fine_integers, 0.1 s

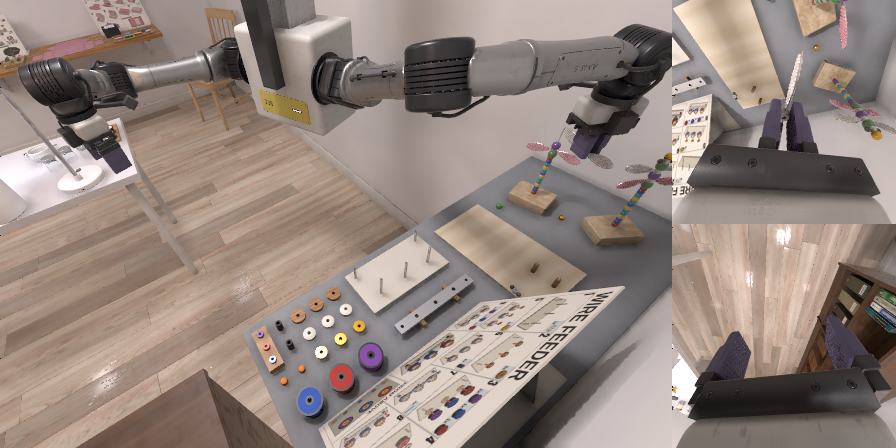R 559 -81 1087, 0 0 -100, 0 100 0, 94. L -12 764 1056, 0 0 -100, -69 72 0, 11. Base. Camera 693 727 1450, -50 -48 -72, -61 79 -10
55934,-8132,108720,4,-31415,-7,9400,-1192,76402,105624,11696,-29122,-30,1147,0,0,0

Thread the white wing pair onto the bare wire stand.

55920,-8130,108711,10,-31412,6,9400,-3633,75279,106116,13946,-28117,-27,842,-8,-3,-2
